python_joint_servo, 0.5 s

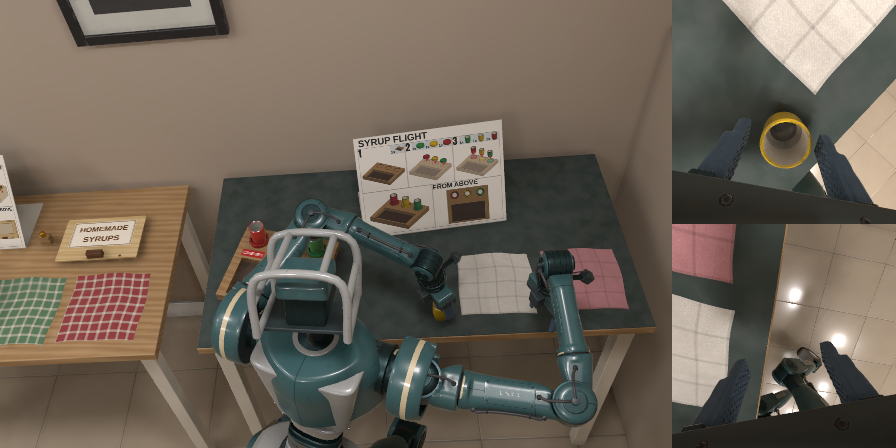R joints 107 85 -87 108 -82 108 -112, 362 -440 113, 0 0 -100, -70 -71 0, 70. L joints 109 -13 -98 86 100 -72 59, 352 -186 51, 15 -13 -98, -64 -77 1, 64. Torso joints 255. Base. Camera -608 -437 1547, 57 31 -76, 38 -92 -10
right.servo_j([1.863, 1.486, -1.519, 1.877, -1.438, 1.890, -1.949])
right.gripper.move(0.070)
left.servo_j([1.907, -0.233, -1.719, 1.498, 1.744, -1.263, 1.027])
left.gripper.move(0.064)
torso.move(0.255)
base.move(0.000, 0.000, 0.000)

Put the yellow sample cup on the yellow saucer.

right.gripper.move(0.080)
left.servo_j([1.888, -0.238, -1.736, 1.495, 1.726, -1.248, 1.030])
left.gripper.move(0.061)
